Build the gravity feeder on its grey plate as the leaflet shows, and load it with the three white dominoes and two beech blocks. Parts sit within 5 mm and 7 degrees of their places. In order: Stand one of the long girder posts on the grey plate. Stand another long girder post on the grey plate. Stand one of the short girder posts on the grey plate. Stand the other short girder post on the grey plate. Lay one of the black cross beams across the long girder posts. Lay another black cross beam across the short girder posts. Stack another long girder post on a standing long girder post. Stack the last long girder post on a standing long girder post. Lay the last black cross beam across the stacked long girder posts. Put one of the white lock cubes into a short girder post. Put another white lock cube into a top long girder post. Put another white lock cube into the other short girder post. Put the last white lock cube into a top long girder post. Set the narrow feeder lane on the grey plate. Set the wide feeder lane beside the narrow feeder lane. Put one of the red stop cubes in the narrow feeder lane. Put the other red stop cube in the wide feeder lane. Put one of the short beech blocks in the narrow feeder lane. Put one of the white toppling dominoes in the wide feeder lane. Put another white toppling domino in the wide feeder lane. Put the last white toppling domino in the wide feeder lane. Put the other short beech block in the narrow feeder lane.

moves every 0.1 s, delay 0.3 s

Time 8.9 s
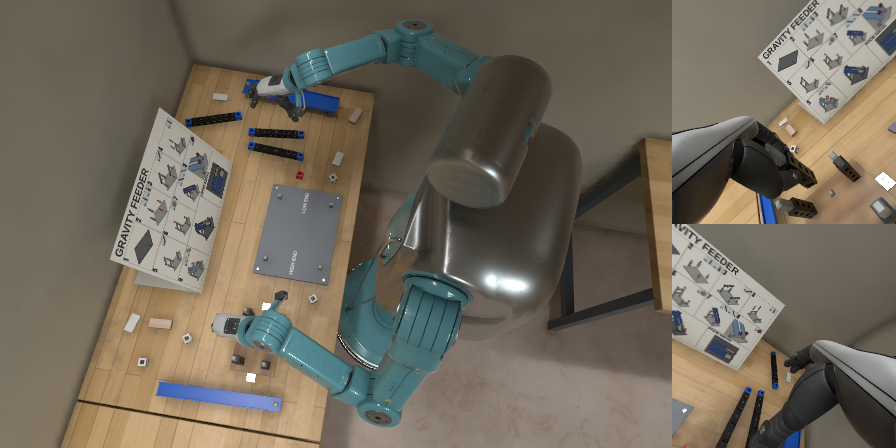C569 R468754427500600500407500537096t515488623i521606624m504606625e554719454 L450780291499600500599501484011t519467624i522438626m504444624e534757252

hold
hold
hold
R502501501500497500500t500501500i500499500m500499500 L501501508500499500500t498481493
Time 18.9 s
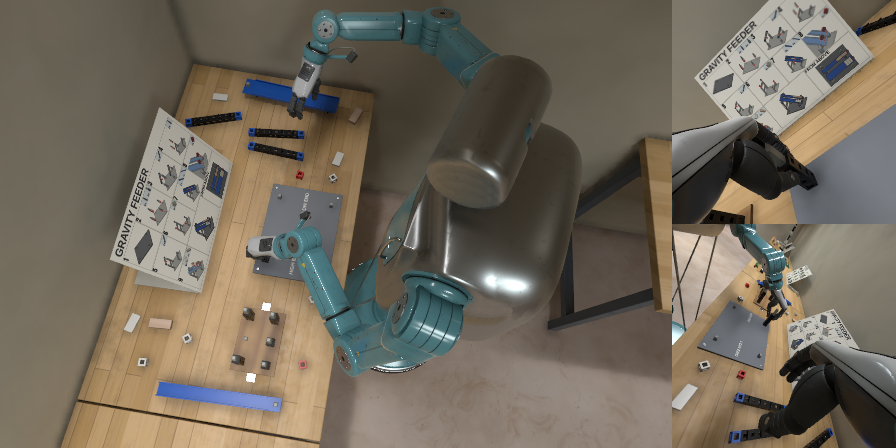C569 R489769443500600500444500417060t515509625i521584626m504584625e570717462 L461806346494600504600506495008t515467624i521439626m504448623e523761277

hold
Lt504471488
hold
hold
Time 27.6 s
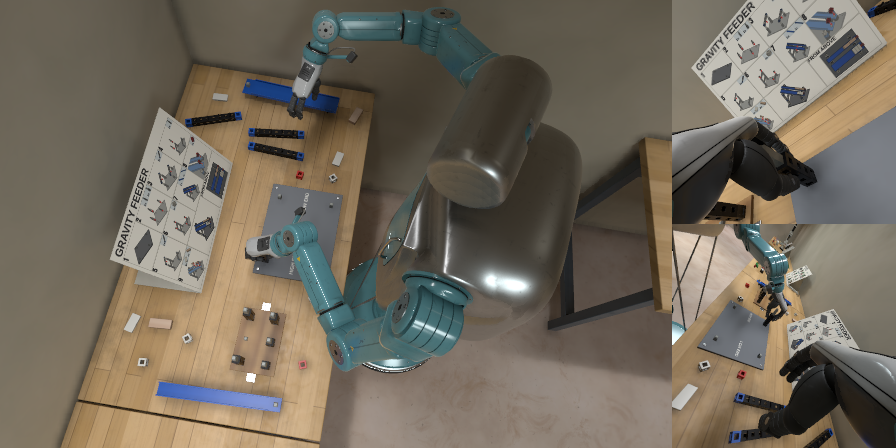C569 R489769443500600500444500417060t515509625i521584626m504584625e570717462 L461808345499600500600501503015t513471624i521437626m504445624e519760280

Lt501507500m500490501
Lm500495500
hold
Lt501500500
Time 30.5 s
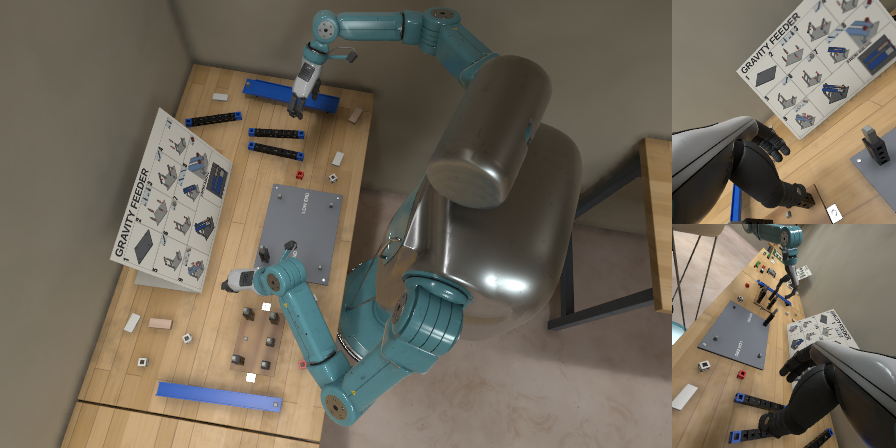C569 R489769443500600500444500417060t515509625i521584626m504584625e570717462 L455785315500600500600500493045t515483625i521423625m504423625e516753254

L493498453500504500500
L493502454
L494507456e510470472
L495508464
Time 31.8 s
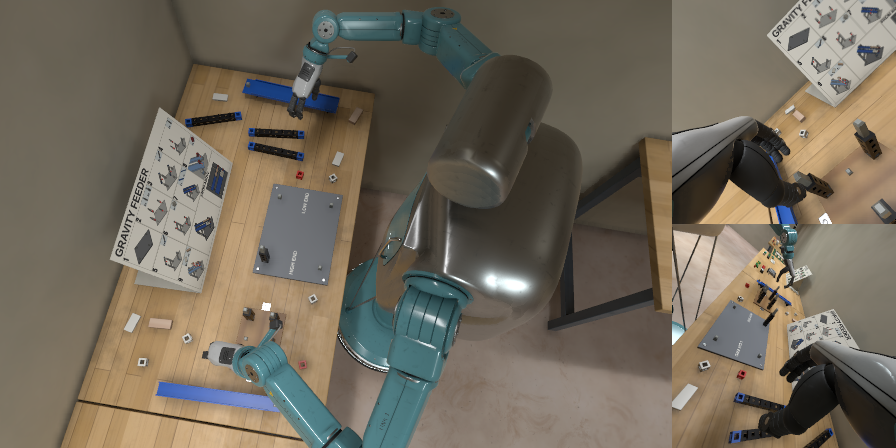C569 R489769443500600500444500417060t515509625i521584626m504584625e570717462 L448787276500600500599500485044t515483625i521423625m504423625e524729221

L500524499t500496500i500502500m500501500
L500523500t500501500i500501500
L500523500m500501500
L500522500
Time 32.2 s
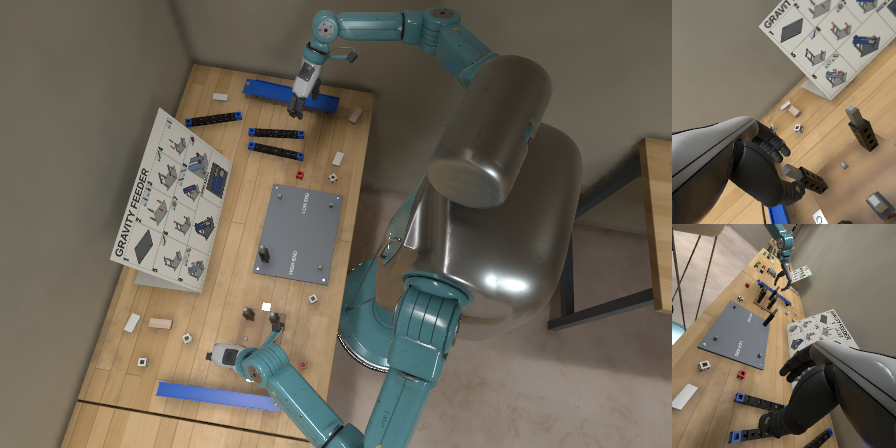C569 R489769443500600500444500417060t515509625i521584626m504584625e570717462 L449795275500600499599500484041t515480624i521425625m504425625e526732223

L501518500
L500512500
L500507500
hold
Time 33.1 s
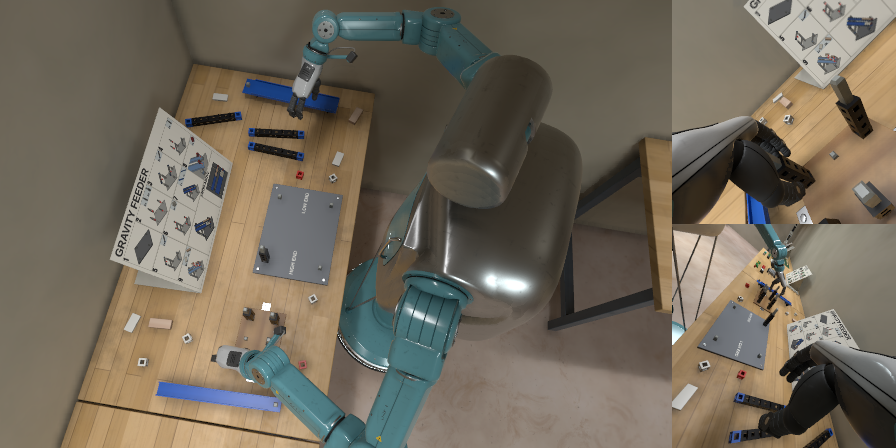C569 R489769443500600500444500417060t515509625i521584626m504584625e570717462 L449807275500600499599500484040t515481624i521426625m504426625e528739228

Lt500496500i500505500m500505500
Li500505500m500505500
Lt500496500i500505500m500505500
Lt500496500i500505500m500505500
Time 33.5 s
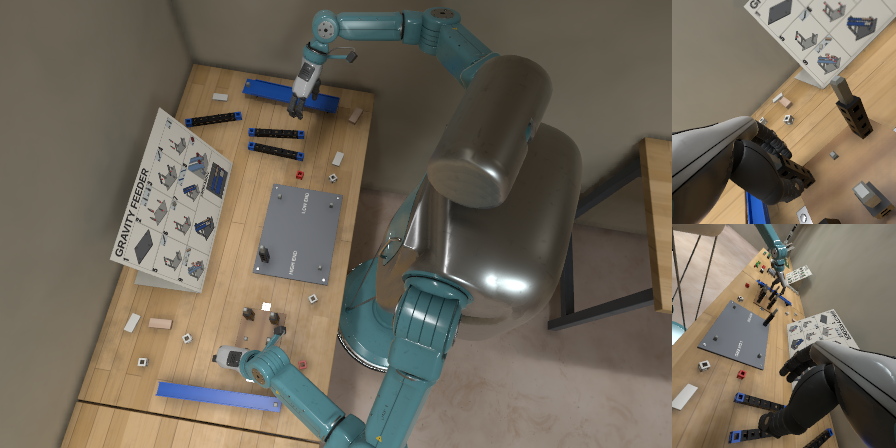C569 R489769443500600500444500417060t515509625i521584626m504584625e570717462 L449807275500600499599500484030t516476624i521431625m504431625e528739228

Lt499496500i500505500m500505500
Lt499496500i500505500m500505500
Lt500499500i500501500m500500499
Lt501495498i500503498m500500499
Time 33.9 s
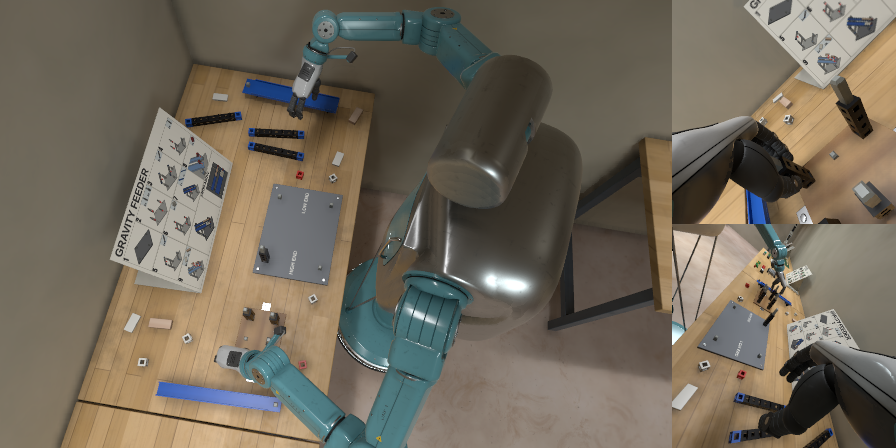C569 R489769443500600500444500417060t515509625i521584626m504584625e570717462 L449807275500600499599500484020t516472624i521438625m504437625e528739228

Lt501490497i500505498m500502499
Lt501489497i500506498m500503499
hold
Li499507498m500504499
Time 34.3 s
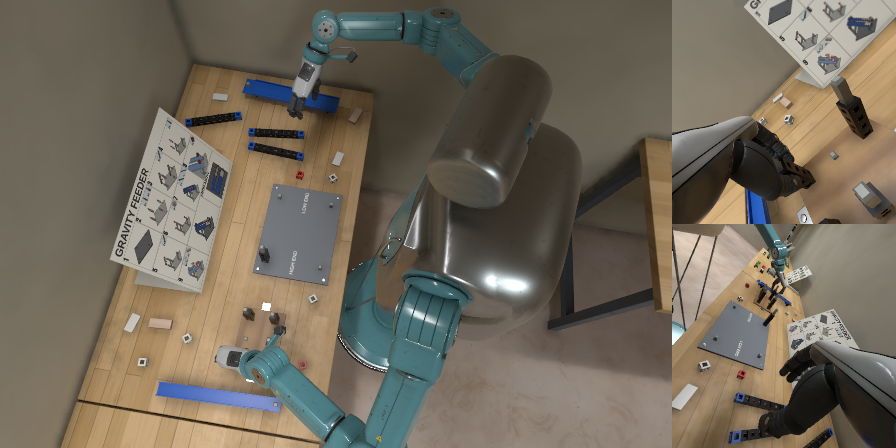C569 R489769443500600500444500417060t515509625i521584626m504584625e570717462 L449807275500600499599500484018t515472625i521440626m504439625e528739228

L500498500
L500493500
L500490500
L500489500
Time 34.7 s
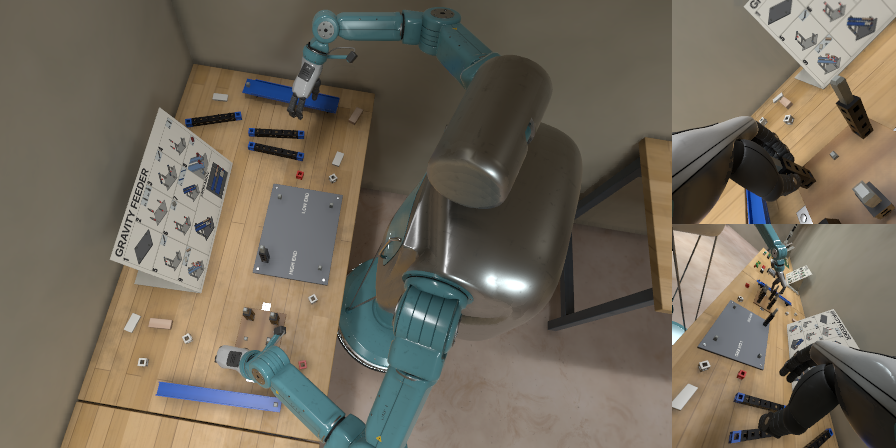C569 R489769443500600500444500417060t515509625i521584626m504584625e570717462 L449807275500600499599500484016t516470624i521440625m504439625e528739228

L500486499
L500480499
L500472500
L499462500
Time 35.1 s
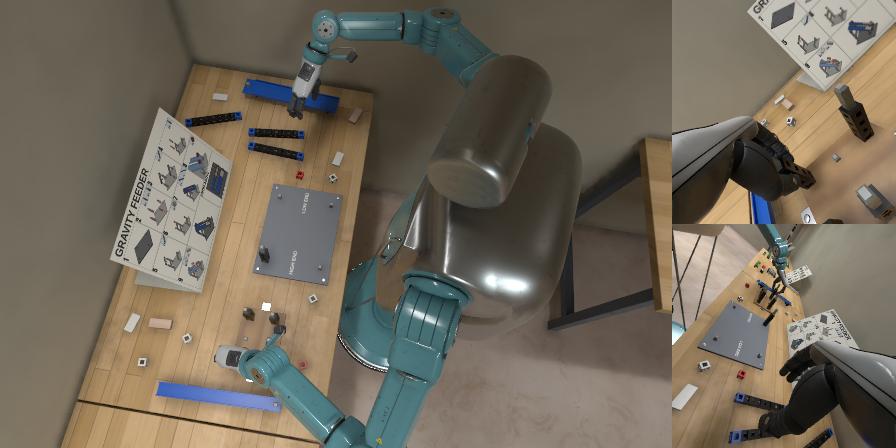C569 R489769443500600500444500417060t515509625i521584626m504584625e570717462 L449803275500600499599500484016t516470624i521440625m504440625e528737226

L503461504500503500500
L511469512500509499500
L517477518500513499500
L519480520501515500500e495477489
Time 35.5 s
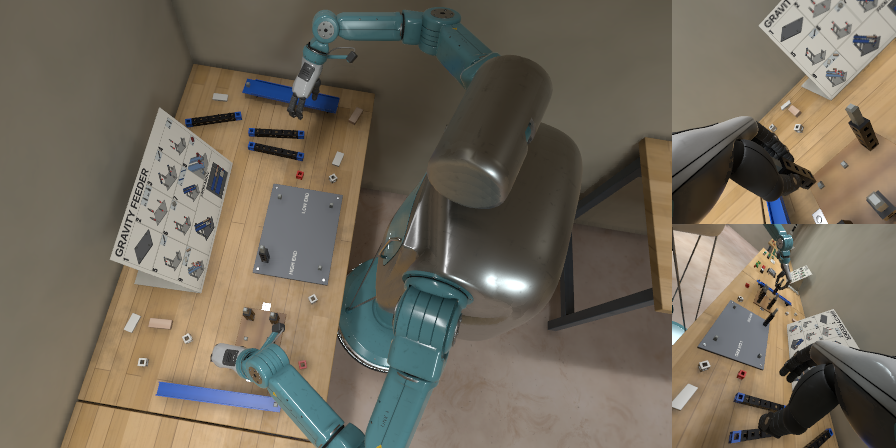C569 R489769443500600500444500417060t515509625i521584626m504584625e570717462 L449792275499600499599501484016t516470624i521440625m504440625e526731222

L520480522501516500500
L521479522500517499500
L520483521500517499500
L520492521500516500500
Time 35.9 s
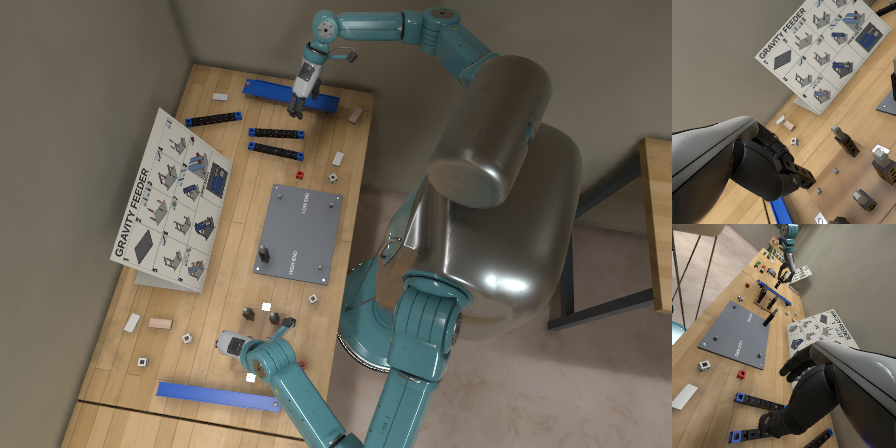C569 R489769443500600500444500417060t515509625i521584626m504584625e570717462 L455781281499600500595500468016t516470624i521440625m504440625e524722217

L519499521501516500500
L519501521501516499500
L518501521500516499500
L518501522500517500500
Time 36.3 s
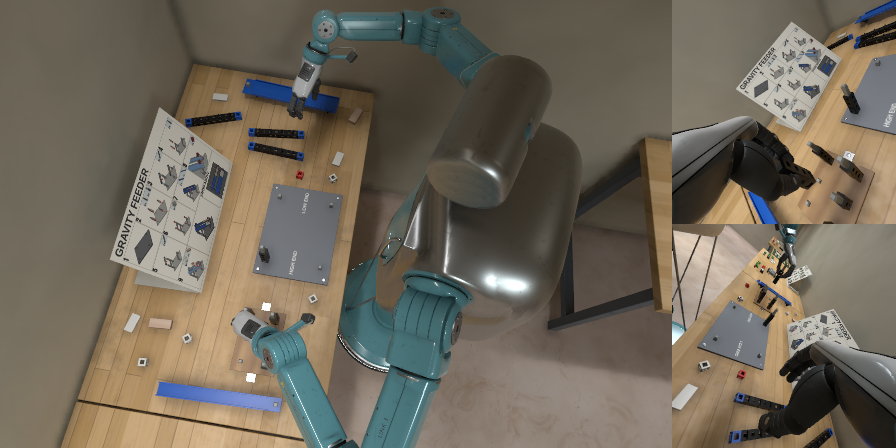C569 R489769443500600500444500417060t515509625i521584626m504584625e570717462 L464774290499600499584500446016t516470624i521440625m504440625e521715215

L519500521500517500500
L519499520501516500500
L519499520501516500500
L518501521500516500500
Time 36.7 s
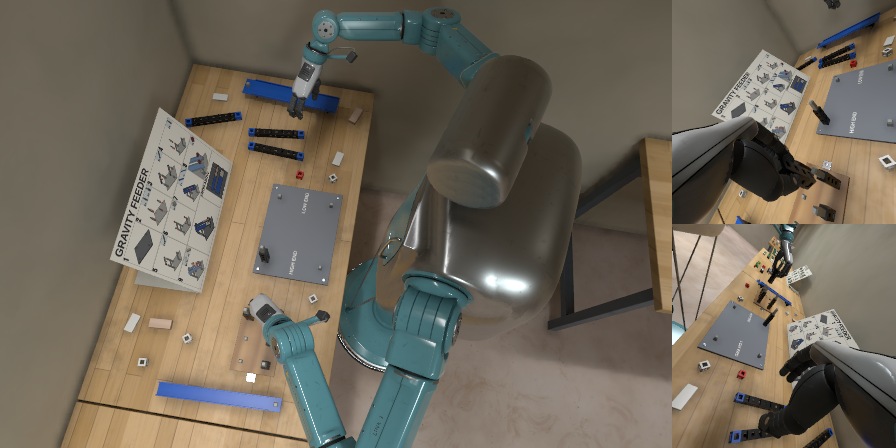C569 R489769443500600500444500417060t515509625i521584626m504584625e570717462 L472775299500600500569500428016t516470624i521440625m504440625e518715216

L518502522500516500500
L519501523500517499500
L519502523500517499500
L517504523500516500500
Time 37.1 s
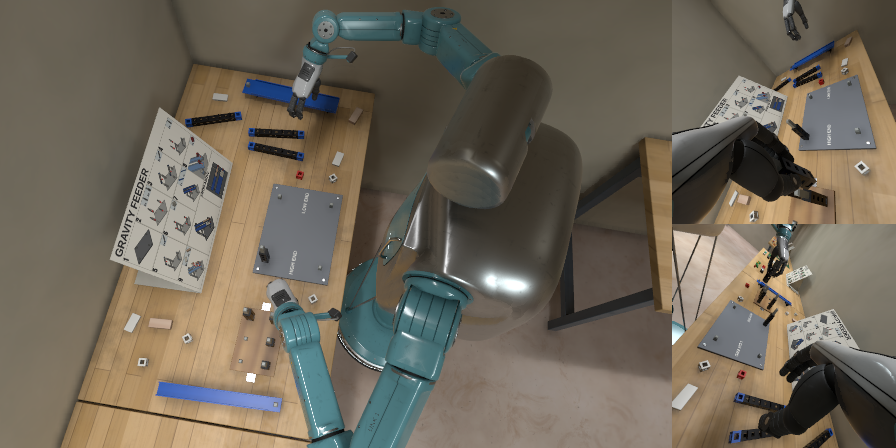C569 R489769443500600500444500417060t515509625i521584626m504584625e570717462 L480775307499600500550500414016t516470624i521440625m504440625e516718218

L515508525500516500500
L515513526499516500500
L515517526499516500500
L515518526499516501500
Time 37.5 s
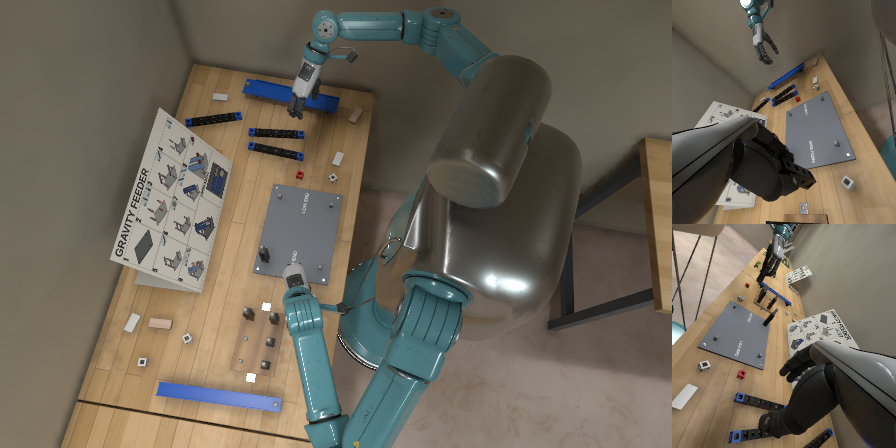C569 R489769443500600500444500417060t515509625i521584626m504584625e570717462 L488776316500600500528500404016t516470624i521440625m504440625e514726224

L514519526499516501500
L513520525499516501500
L511523524499514500500
L509528522499511500500
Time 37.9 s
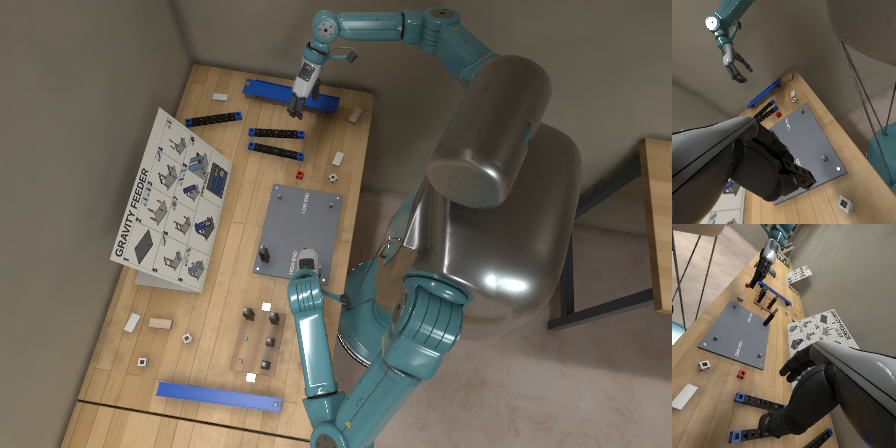C569 R489769443500600500444500417060t515509625i521584626m504584625e570717462 L495782327499600498505498400016t516470624i521440625m504440625e511737234

L507529517499507500500
L504526511
L502518505
hold
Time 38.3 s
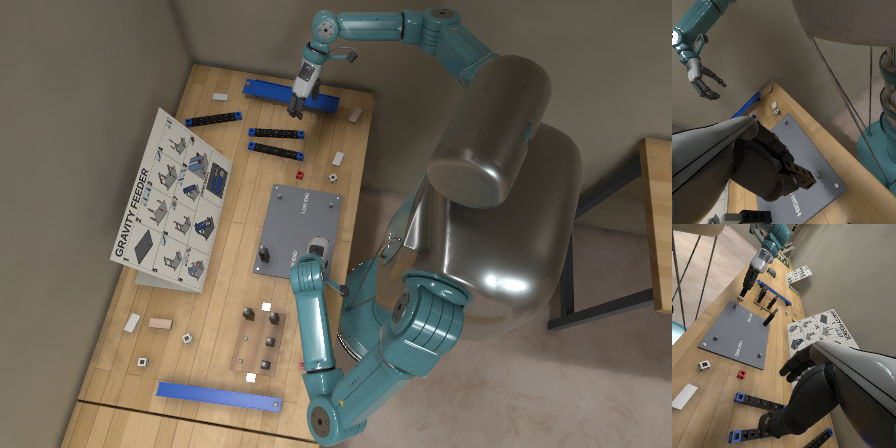C569 R489769443500600500444500417060t515509625i521584626m504584625e570717462 L500792337497600497485497401016t516470624i521440625m504440625e509745245

L500502500
hold
hold
L500501501501499500500
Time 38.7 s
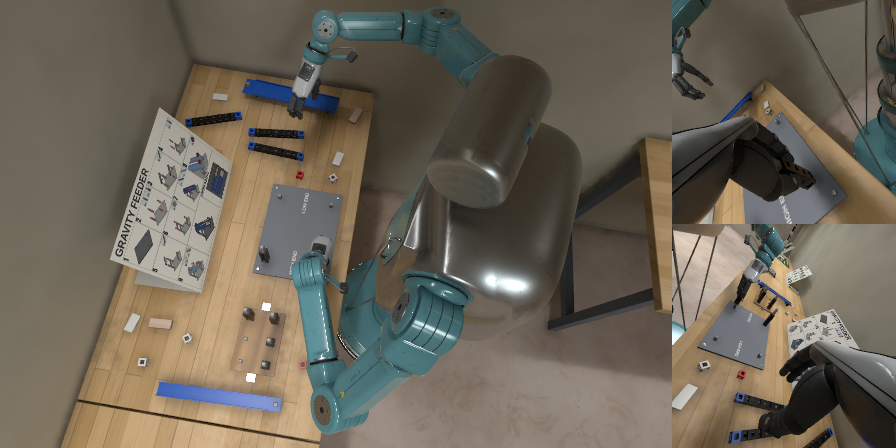C569 R489769443500600500444500417060t515509625i521584626m504584625e570717462 L501800339497600496482496402016t516470624i521440625m504440625e511748249

L500502503502498500500
L500503503502497501500
L501503502502497501500
L501502501501498500500
Lt500491498m501504498
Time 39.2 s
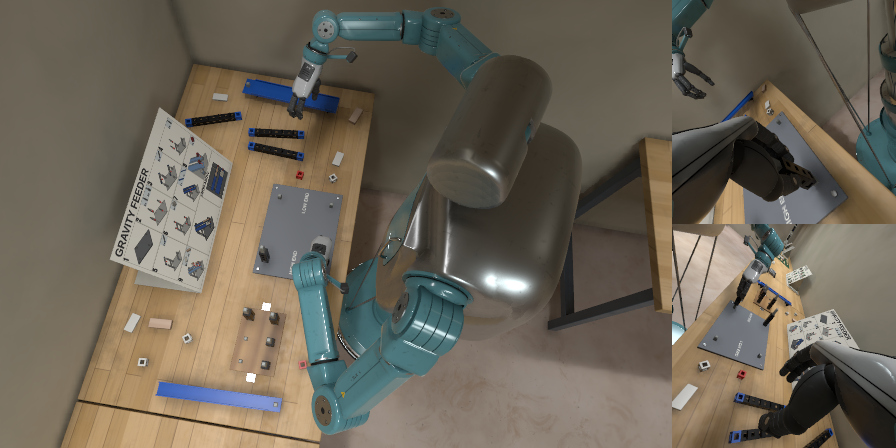C569 R489769443500600500444500417060t515509625i521584626m504584625e570717462 L501801340497600498483497401016t516470624i521440625m504440625e511748248

hold
hold
L500501499
L500502499
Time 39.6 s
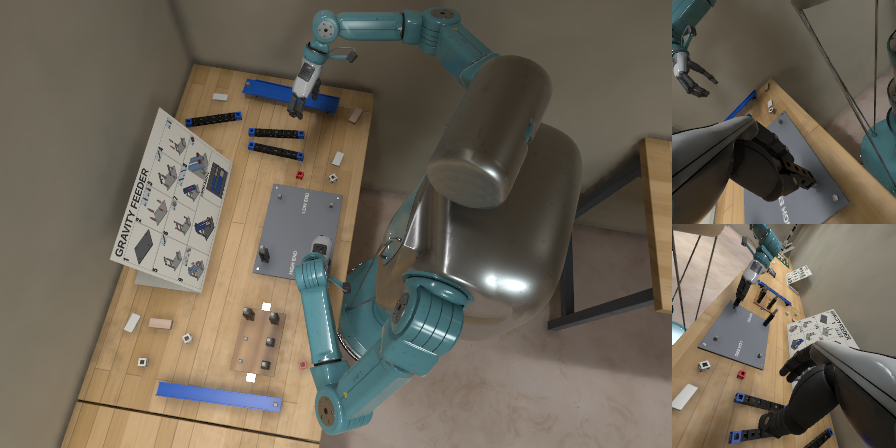C569 R489769443500600500444500417060t515509625i521584626m504584625e570717462 L501801341497600499486499401016t515470624i521440625m504440625e513749248

L500504499
L499506499499500500500
L499506499
L499506500
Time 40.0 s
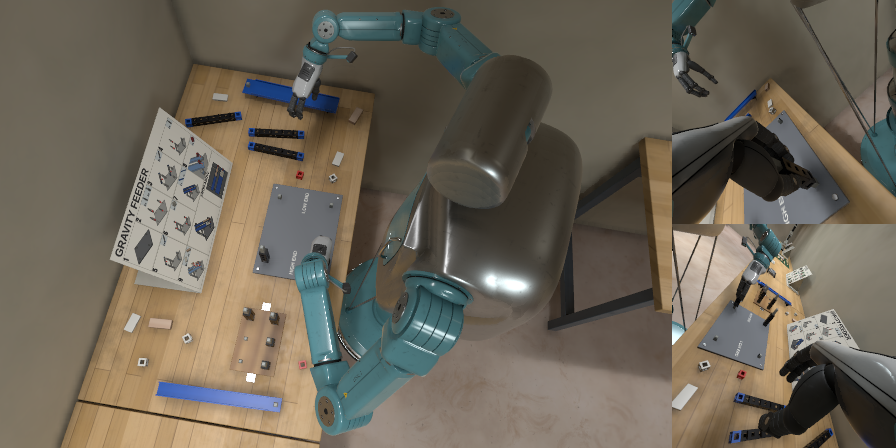C569 R489769443500600500444500417060t515509625i521584626m504584625e570717462 L501802341497600499486499401016t515471624i521440625m505440625e513749248

L500505500
L501505500
L500505500
L500505501
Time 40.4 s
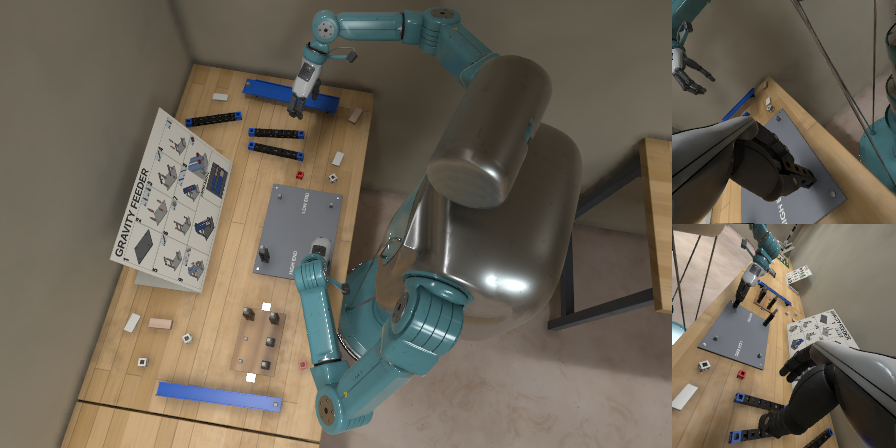C569 R489769443500600500444500417060t515509625i521584626m504584625e570717462 L501804340497600499486498401016t515471624i521440625m505440625e513749248

L500504501
L500503500
hold
hold
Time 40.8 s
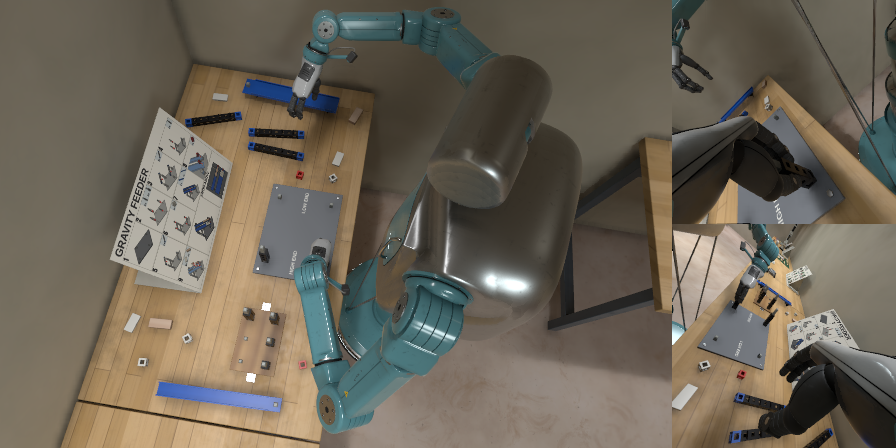C569 R489769443500600500444500417060t515509625i521584626m504584625e570717462 L501806340497600499486498401016t515471624i521440625m505440625e514750249

L500503500
L500504500
hold
L500503499
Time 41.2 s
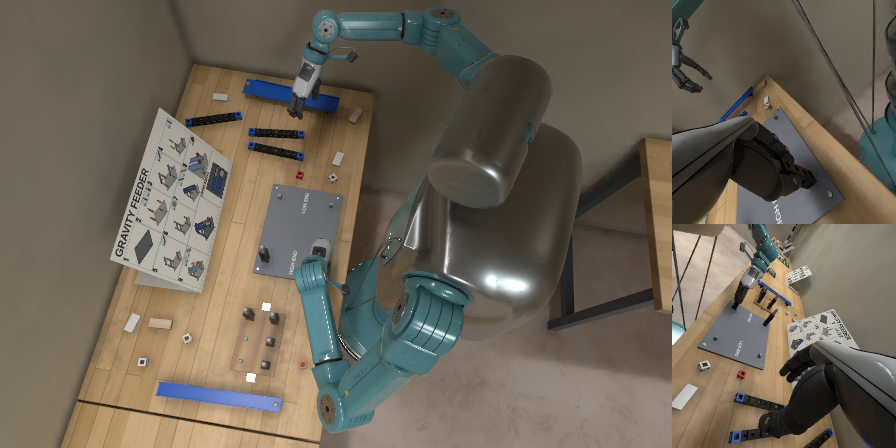C569 R489769443500600500444500417060t515509625i521584626m504584625e570717462 L501807340497600499486498401016t515471624i521441625m505440625e514750249

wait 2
Lt500495499i500503499m500501500
Lt500501500i500501500m500501500
Li500499500m500499500
Lt500501500i500498500m500498500
Lt500502500i500497500m500497500
Lt500503500i500497500m500497500
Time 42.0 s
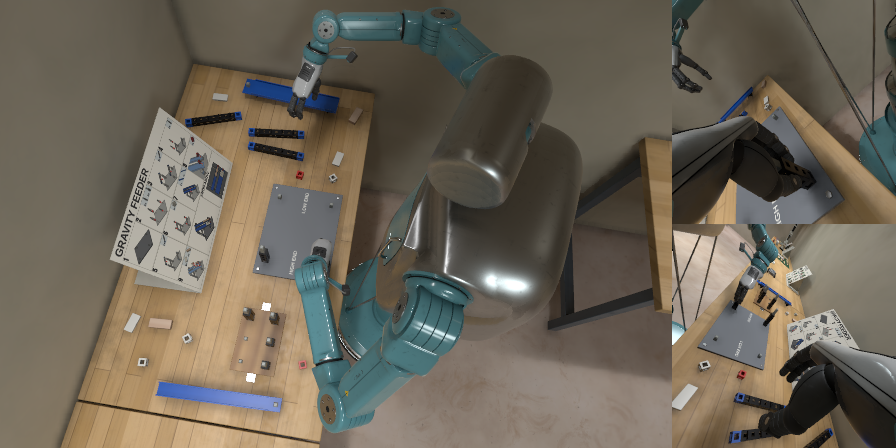C569 R489769443500600500444500417060t515509625i521584626m504584625e570717462 L501807340497600499486498401017t515472624i521440625m505440625e514750249

Lt500508500i500490500m500490500
Lt500510500i500487500m500487500
Lt500506500i500489500
hold
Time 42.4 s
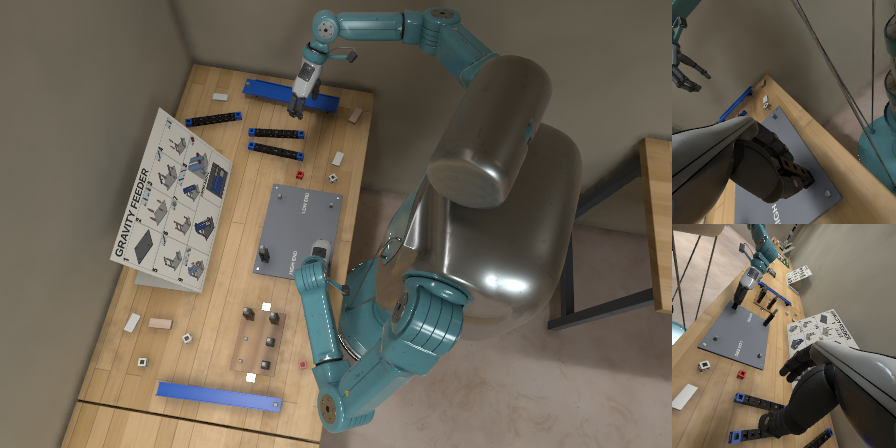C569 R489769443500600500444500417060t515509625i521584626m504584625e570717462 L501808340497600498486498401022t515474624i521437625m505437625e514750249

hold
hold
L500496500
L501489500
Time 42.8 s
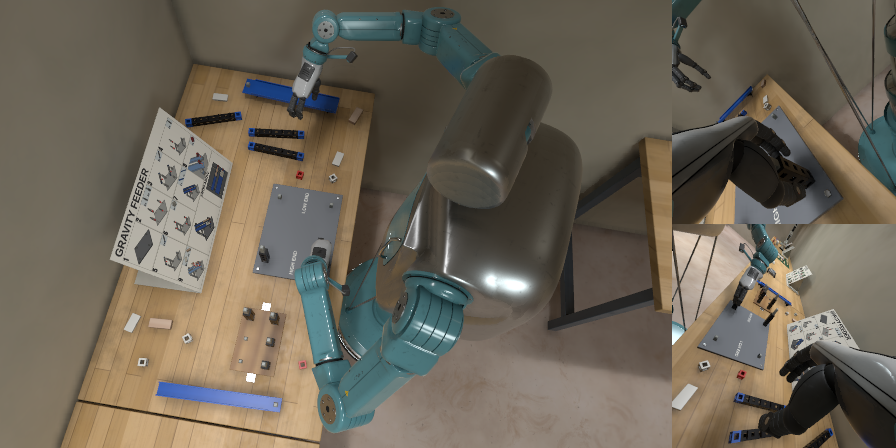C569 R489769443500600500444500417060t515509625i521584626m504584625e570717462 L501808340497600499486498401043t515483624i521424625m504424625e514750249

L501481500
L500473500
L500467500
L500465500
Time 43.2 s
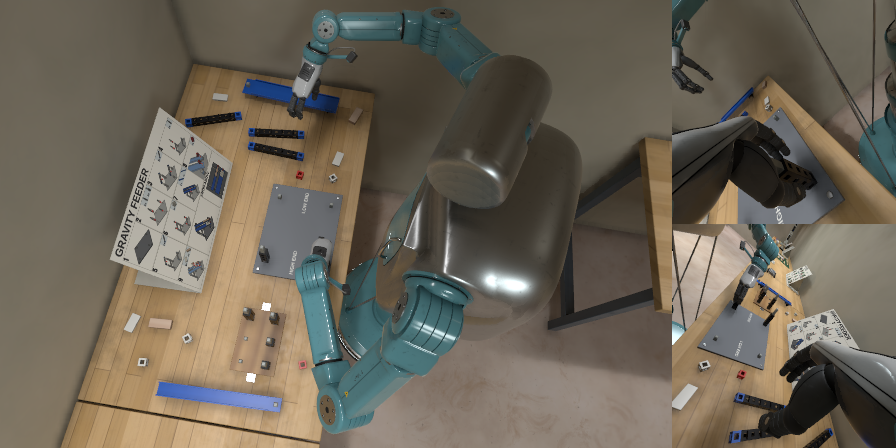C569 R489769443500600500444500417060t515509625i521584626m504584625e570717462 L502805340497600499486498401044t515483624i521424625m505424625e514750249

L501469500
L500477500
L500486500
hold
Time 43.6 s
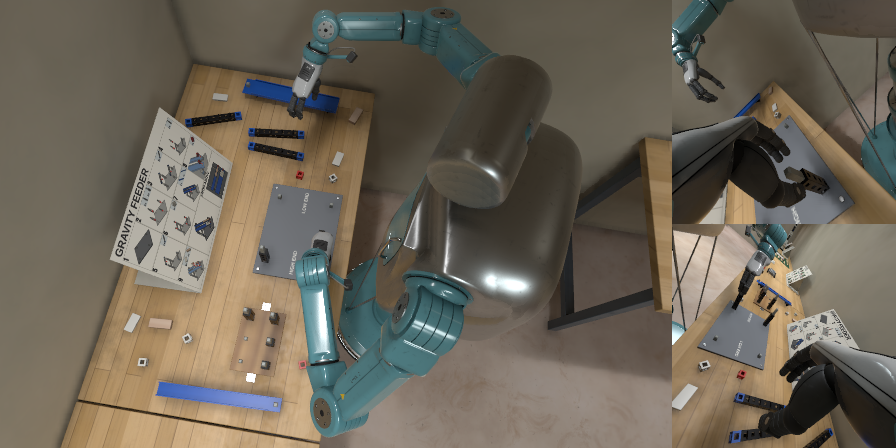C569 R489769443500600500444500417060t515509625i521584626m504584625e570717462 L502791340497600499486498401044t515483624i521424625m505424625e511747248

L500498500
hold
hold
L497499495500497500500
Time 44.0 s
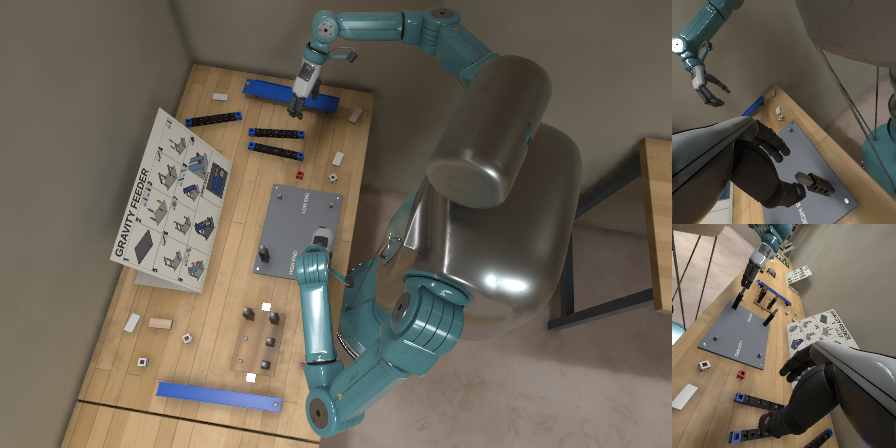C569 R489769443500600500444500417060t515509625i521584626m504584625e570717462 L502786340497600499486498401044t515483624i521424625m505424625e508746248

L494498490500493500500
L492498484501489500500
L491498480501486499500
L490498478501484499500
L490497478501484499500
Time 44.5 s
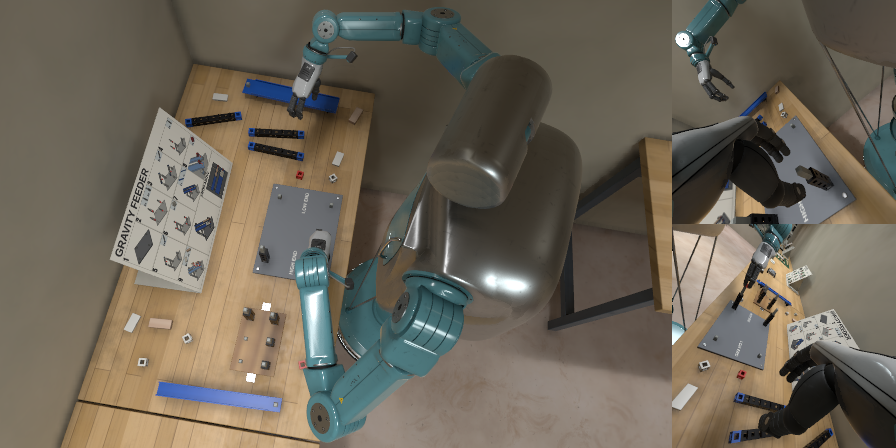C569 R489769443500600500444500417060t515509625i521584626m504584625e570717462 L500785338497600499493498400044t515483624i521424625m505424625e509745246

L489498477500484500500e515490480
L489498477500484500500
L489498477500484500500
L489498478501484500500t500499500i500501500
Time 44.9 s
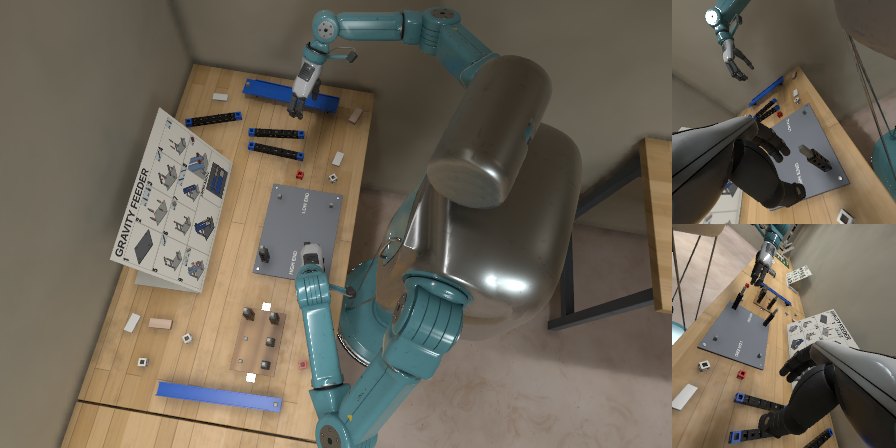C569 R489769443500600500444500417060t515509625i521584626m504584625e570717462 L496784329499600500516500401044t515483624i521424625m505424625e514741236

L489499478501484499500
L488499479500485499500
L487501480500485500500
L487503481500484500500
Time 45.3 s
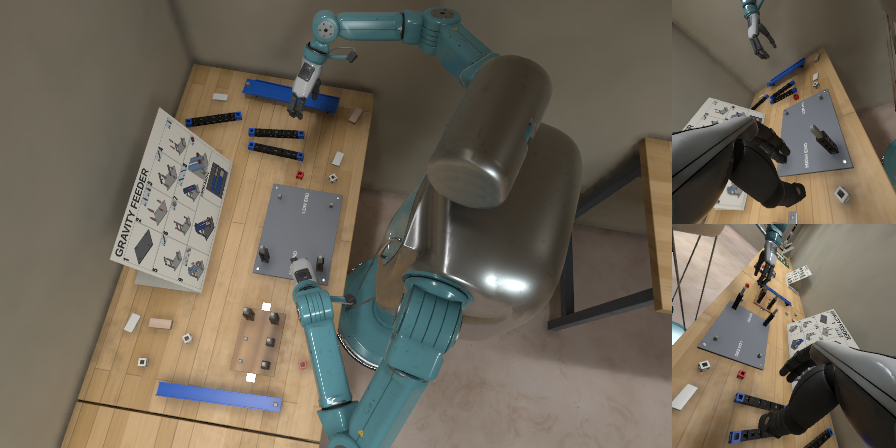C569 R489769443500600500444500417060t515509625i521584626m504584625e570717462 L491783319499600500538500408043t515482624i521424625m505424625e519736228

L488504482499484500500
L488503483499484500500
L488503482500484501500
L488503481500484501500
